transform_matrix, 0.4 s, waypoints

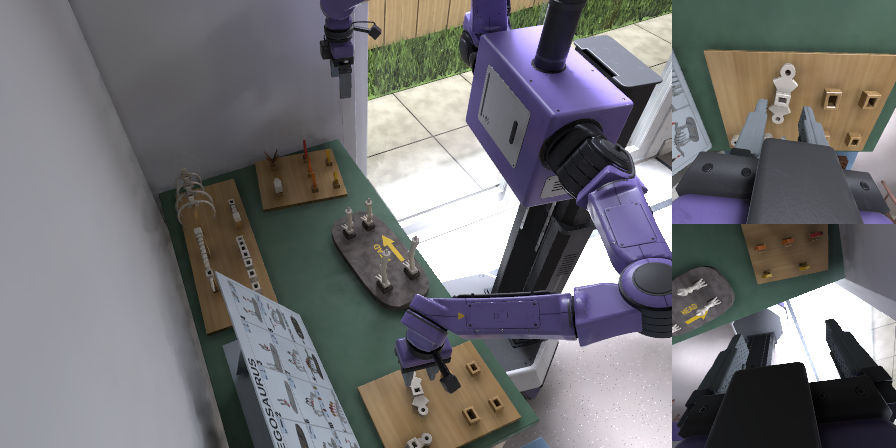R 429 -290 1114, 0 0 -100, 0 -100 0, 94. L 438 410 868, 0 -1 -100, -100 -1 0, 39. Base. Camera 661 829 1822, -12 -67 -74, -98 22 -4
right matrix: 1.000 0.000 0.001 0.429 0.000 -1.000 0.000 -0.290 0.001 0.000 -1.000 1.114; gripper: 0.094
left matrix: 0.007 -1.000 -0.001 0.438 -1.000 -0.007 -0.006 0.410 0.006 0.001 -1.000 0.868; gripper: 0.039
base: 0.000 0.000 0.000

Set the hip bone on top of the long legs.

right matrix: 1.000 0.000 0.000 0.429 0.000 -1.000 0.000 -0.290 0.000 0.000 -1.000 1.114
left matrix: -0.005 -1.000 0.001 0.439 -1.000 0.005 0.000 0.418 0.000 -0.001 -1.000 0.815
